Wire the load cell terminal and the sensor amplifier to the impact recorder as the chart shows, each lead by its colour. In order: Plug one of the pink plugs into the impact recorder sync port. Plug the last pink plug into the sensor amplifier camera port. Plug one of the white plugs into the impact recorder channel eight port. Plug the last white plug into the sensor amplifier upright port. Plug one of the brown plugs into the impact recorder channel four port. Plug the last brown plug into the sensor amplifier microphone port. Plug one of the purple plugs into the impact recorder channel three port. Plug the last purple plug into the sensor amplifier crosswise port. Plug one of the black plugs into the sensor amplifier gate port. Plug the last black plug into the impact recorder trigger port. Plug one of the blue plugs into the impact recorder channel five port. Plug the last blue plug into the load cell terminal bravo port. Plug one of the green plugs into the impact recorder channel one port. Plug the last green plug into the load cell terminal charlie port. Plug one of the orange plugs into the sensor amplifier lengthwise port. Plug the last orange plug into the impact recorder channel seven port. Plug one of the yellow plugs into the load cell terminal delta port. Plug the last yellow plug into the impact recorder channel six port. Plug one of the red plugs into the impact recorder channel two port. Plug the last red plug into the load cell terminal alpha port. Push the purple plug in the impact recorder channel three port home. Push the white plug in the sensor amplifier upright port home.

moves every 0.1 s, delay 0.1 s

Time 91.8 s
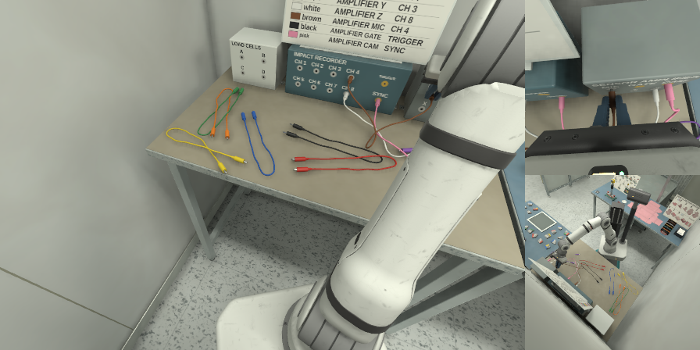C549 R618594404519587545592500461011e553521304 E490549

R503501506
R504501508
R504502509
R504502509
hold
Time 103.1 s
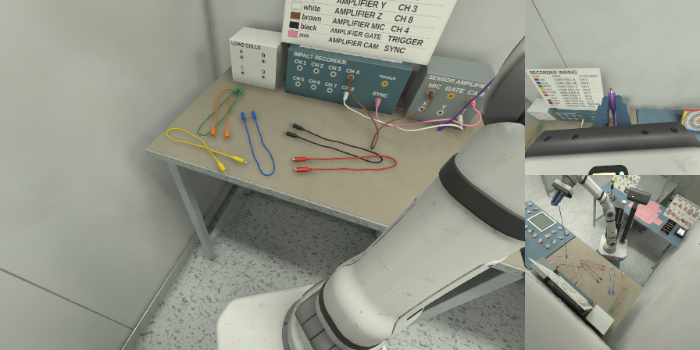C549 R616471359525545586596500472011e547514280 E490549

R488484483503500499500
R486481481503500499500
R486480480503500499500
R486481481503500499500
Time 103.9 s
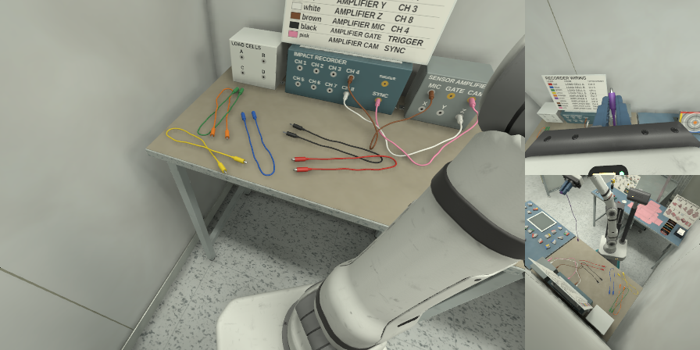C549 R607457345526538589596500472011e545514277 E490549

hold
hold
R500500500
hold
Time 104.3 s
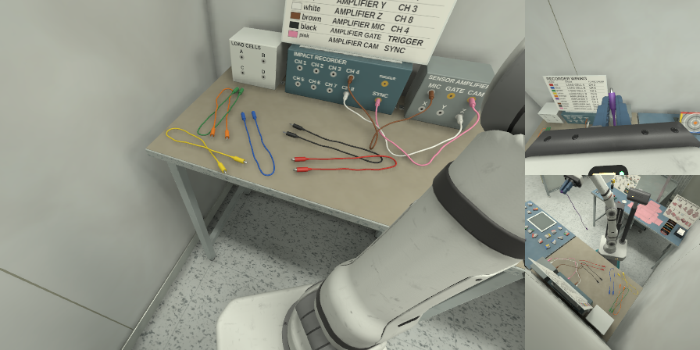C549 R607457345526538589596500472011e544514277 E490549

hold
hold
hold
hold
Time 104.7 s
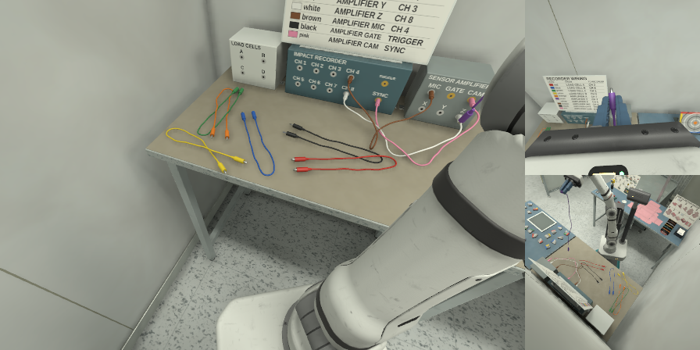C549 R607457345526538589596500472011e544514277 E490549

hold
R501510500497501501500
R502522500494502502500
R502535500489503503500
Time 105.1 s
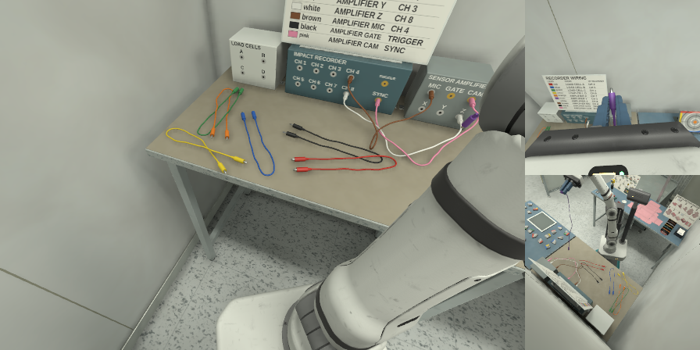C549 R607460345526540588596500471011e541513276 E490549

R502548501485504505500
R500557504484505506500
R496561508484505506500
R490560513485504505500
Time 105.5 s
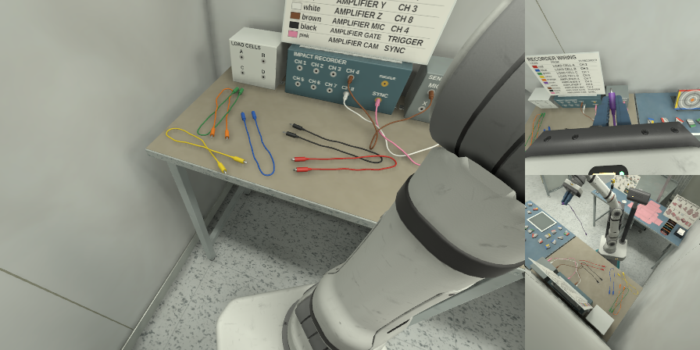C549 R607482347528560576594501465011e530513272 E490549

R486557518488503504500
R479552523491502503500
R474548526493502503500
R472545530495501503500
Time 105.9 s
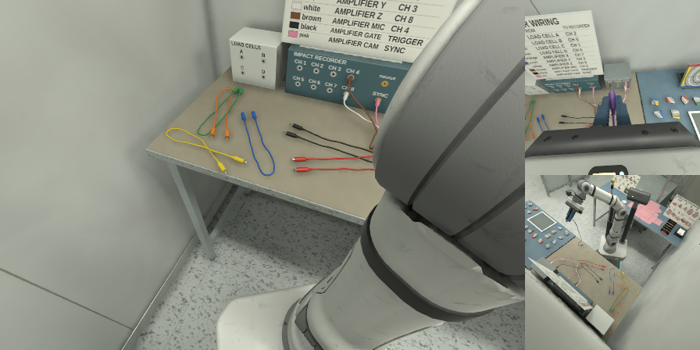C549 R600507356527573563592499461011e524513266 E490549

R471543531496500502500
R470542532497499502500
R469542532497499502500
R470542533497500502500
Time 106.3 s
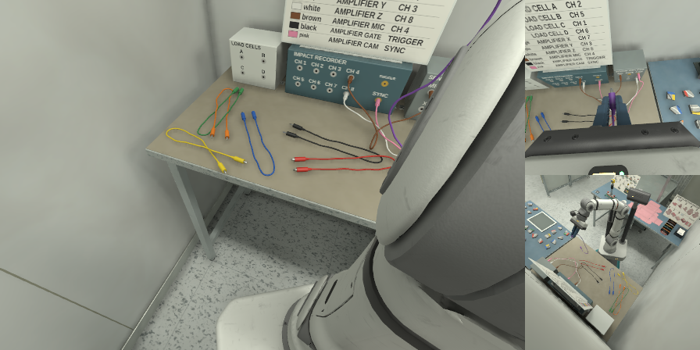C549 R587526369525577558592499461011e524513262 E490549

R470542533497500502500
R470543533497500502500
R470543532497500502500
R469542532497500502500
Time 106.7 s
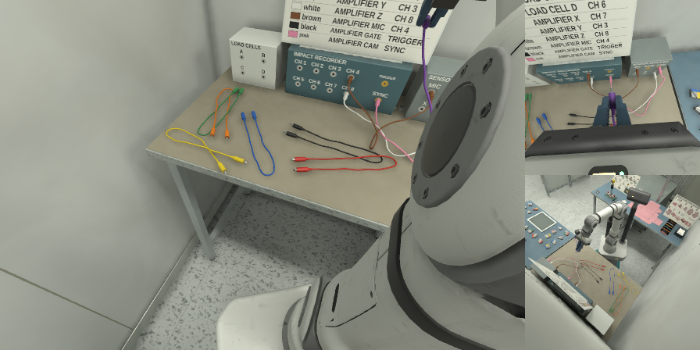C549 R573545384524580554592499461011e529513267 E490549

R469542533497500502500
R470543533497500502500
R470543532497499502500
R470542532497499502500
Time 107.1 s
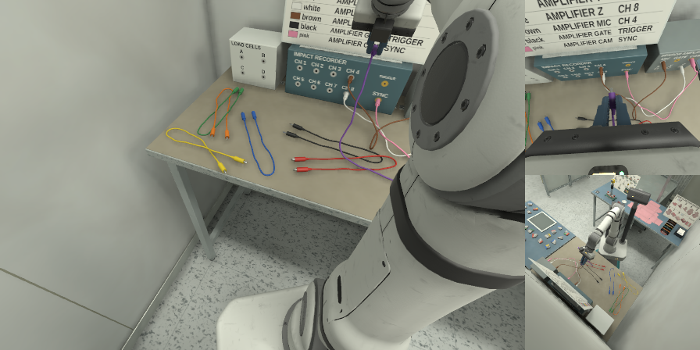C549 R560564398522584550592499461011e531513279 E490549

R471542532497500502500
R478541533498500501500
R486538533499500501500
R495532531499500501500
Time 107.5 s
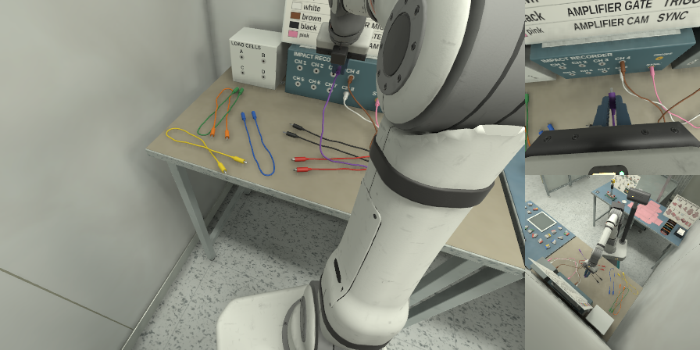C549 R549583412520586547592499461011e532515296 E490549

R502527529
R506521522
R506513516
R504506508
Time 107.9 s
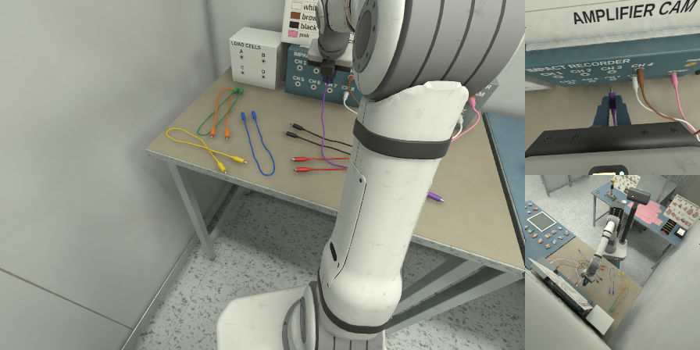C549 R550594423520587546592500461011e533519307 E490549

hold
hold
hold
R504498505
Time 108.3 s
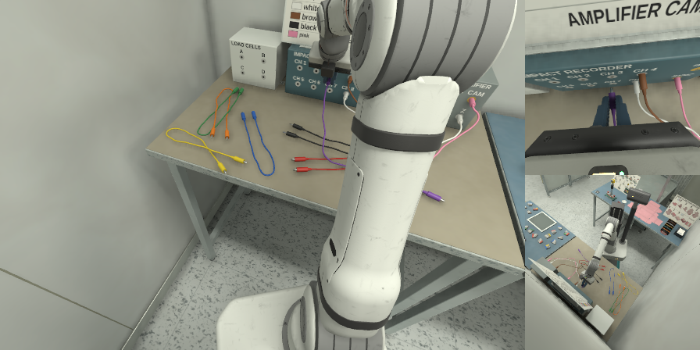C549 R551595425520586546592500461011e533519308 E490549

R507498509
R507499511501500500500
R506499510
R505500509
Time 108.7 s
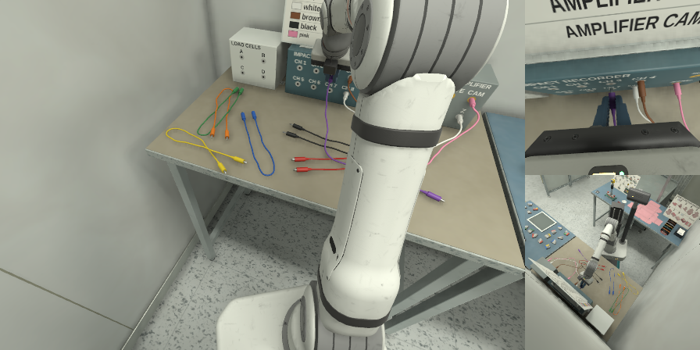C549 R553594429520586547592500461011e534521312 E490549

R504501509
R505501510
R505501511
R505501509501500499500
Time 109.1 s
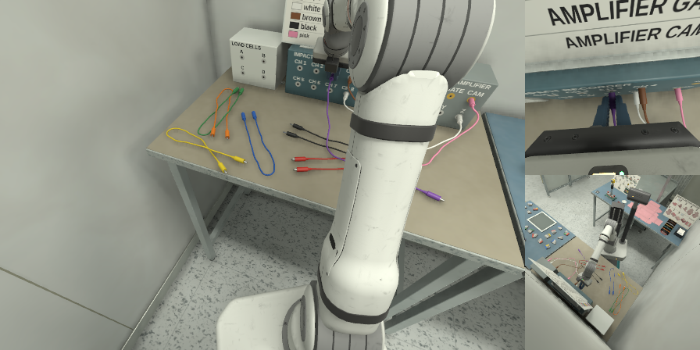C549 R555594432519587546592500461011e535522315 E490549

R503501506
R502501502
R500500498
hold
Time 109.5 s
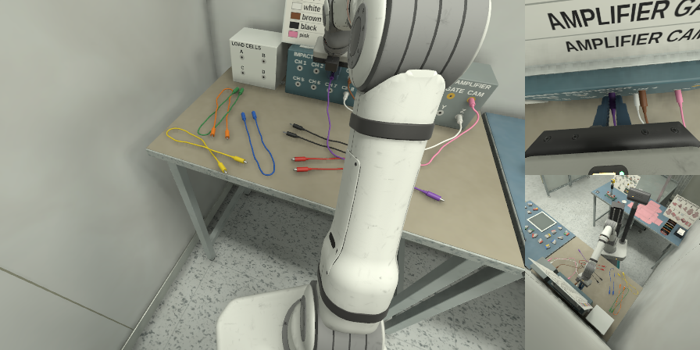C549 R554594432520586547592500461011e534522314 E490549

hold
hold
R500500498500500500511
hold
hold
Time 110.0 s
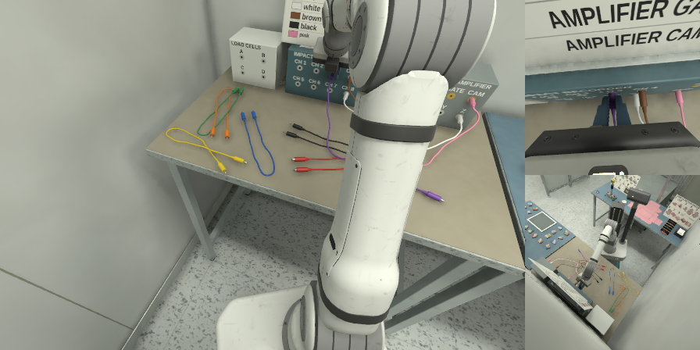C549 R554594431520586548592500462011e534522313 E490549

hold
R499499498
R497493494
R496487487500501500500
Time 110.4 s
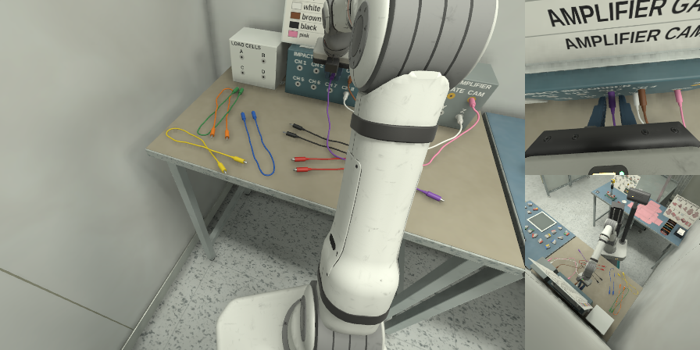C549 R554594430520586547592500461022e534521312 E490549

R497482474500505500500
R502482462499510500500
R513491453499519500500
R523503449500527500500
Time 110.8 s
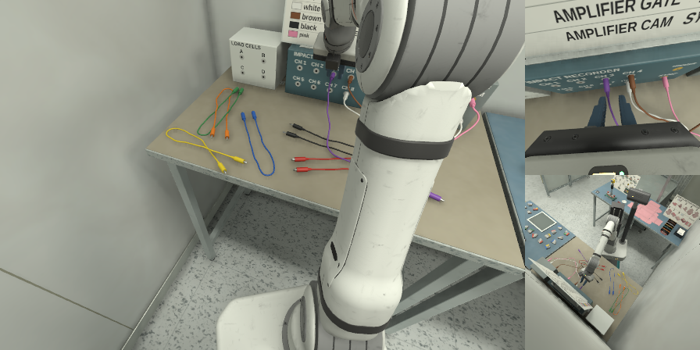C549 R554587418525586545587500451022e532516299 E490549

R527509449500531500500
R527509450499532501500
R527509453499532501500
R526508455499532500500
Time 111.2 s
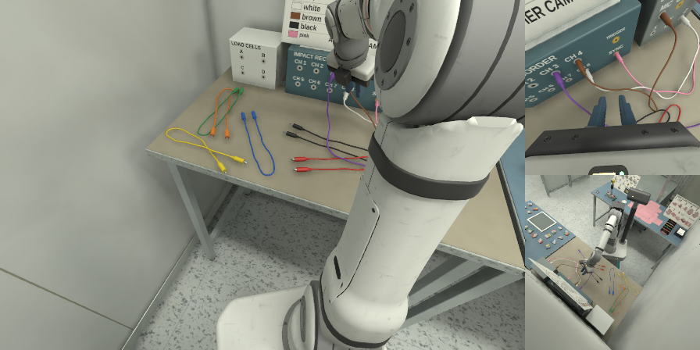C549 R565590396541586529557500418022e532514289 E490549

R524508457499532500500
R523508458499532500500
R523508457500532500500
R523508456500532500500
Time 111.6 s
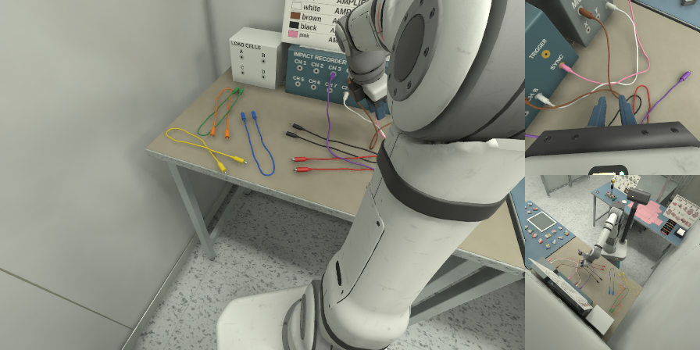C549 R575593377550586507513500401022e533513285 E490549

R524508454499532500500
R525509452499531500500
R527510449499530500500
R527511447500529500500
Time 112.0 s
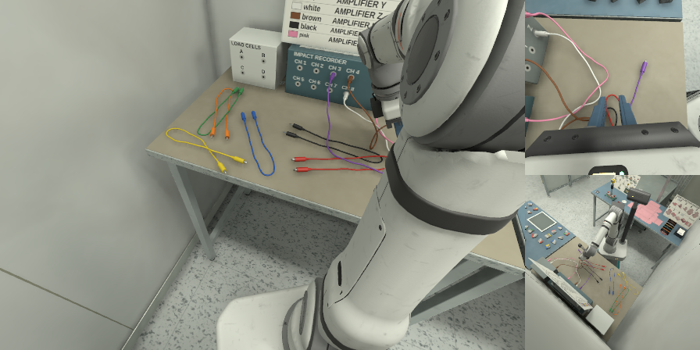C549 R586597356548586484467500406022e534513282 E490549

R525516454500524500500
R522520463499517500500
R517520477499509500500
R510516489500504500500
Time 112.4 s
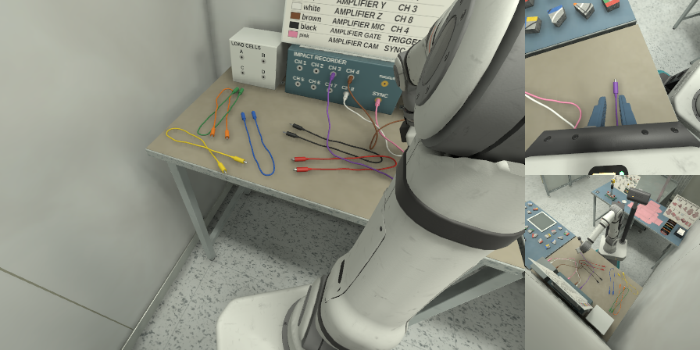C549 R596604338540586470440500420022e535513281 E490549

R504509496
R502503499
hold
hold
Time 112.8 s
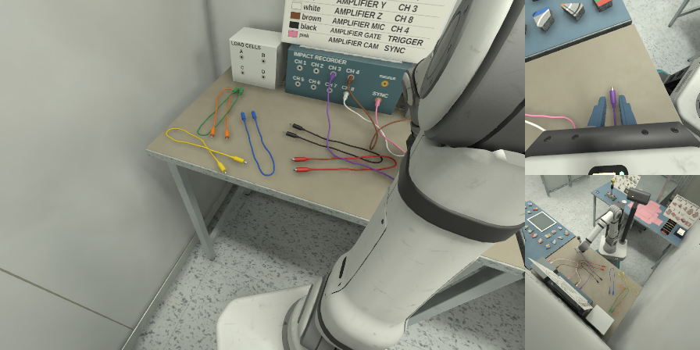C549 R597608336539587469438500422022e536513282 E490549

R501507499
R503514497500499500500
R504518497
R503517497
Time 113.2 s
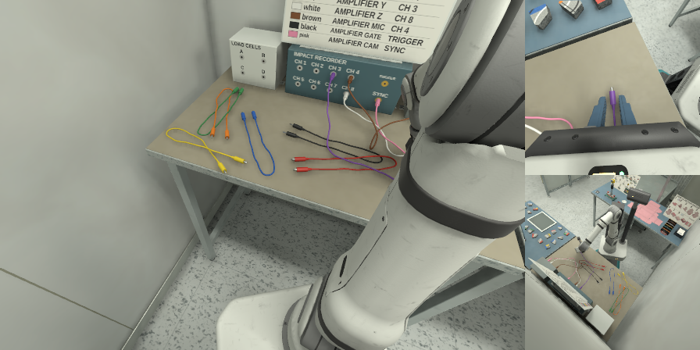C549 R598612335540587469439500421022e537513284 E490549

R502513498
R501509499
hold
R500502500
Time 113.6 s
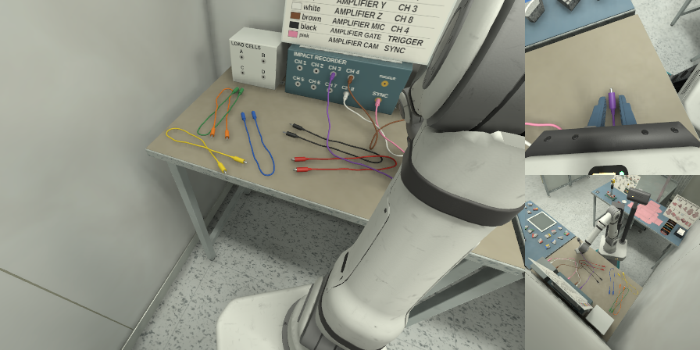C549 R599617334540587469439500421021e538514285 E490549

R500502500500500500478
hold
hold
hold
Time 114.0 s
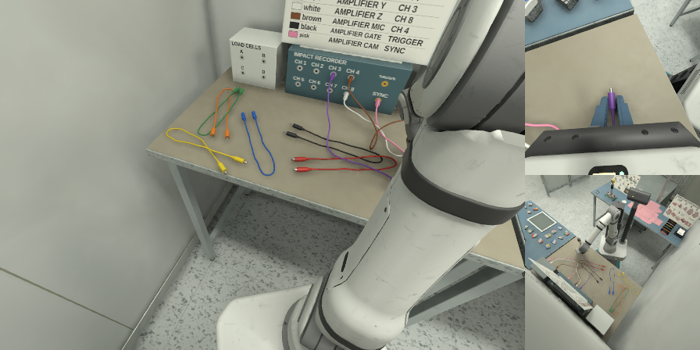C549 R599617334540586469439500421011e538514286 E490549

hold
hold
R500493502
R498482504500499500500
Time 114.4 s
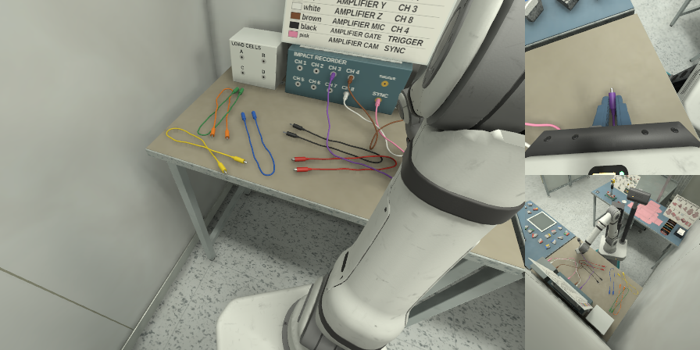C549 R599616335540586469439500421011e538514285 E490549

R497467508500495500500
R500459514500489500500
R507462521500480500500
R514470527500473500500
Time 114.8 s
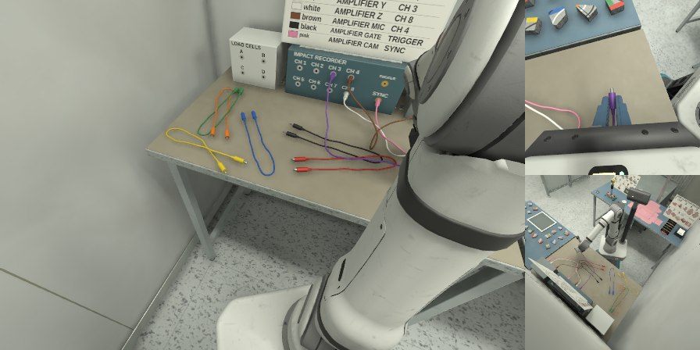C549 R599601341544587477453500412011e534513279 E490549

R517478529500470500500
R516484528500468499500
R514489527500468499500
R513492526500468499500
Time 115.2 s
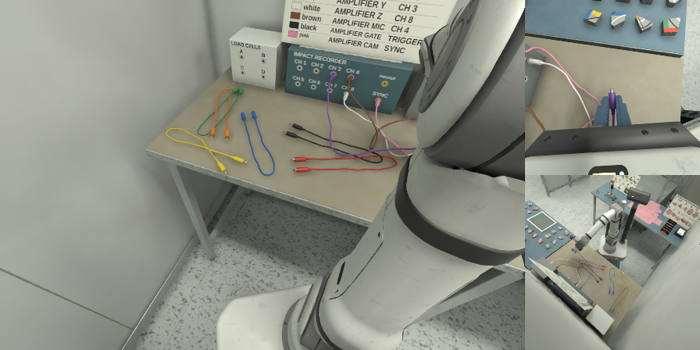C549 R606593353550587499499499400011e533513277 E490549

R513496525501468500500
R513498524501468500500
R513501524500468500500
R512504525500469500500
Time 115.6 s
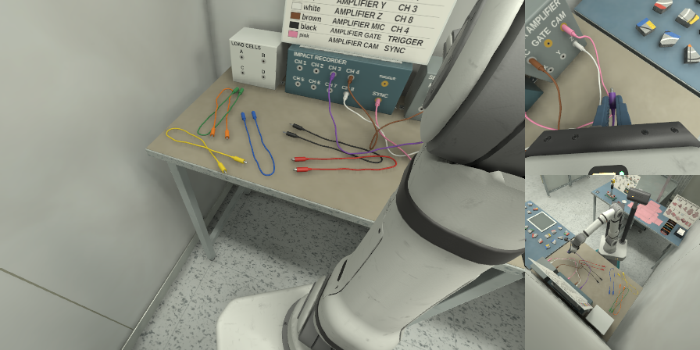C549 R612592364544587522545500411011e535513278 E490549

R510506521500475499500
R508506516500481499500
R507506514500483500500
R507507514500484500500
